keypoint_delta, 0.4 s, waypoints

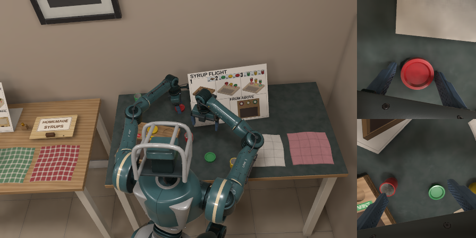R 0 1400 1149, 0 100 0, 93 0 -38, 110. L -141 1528 1405, 12 99 -1, -4 0 -100, 72. Base. Camera 1547, -7 76 65, 100 10 0

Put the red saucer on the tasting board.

L500501500500500504499499496 B500500500
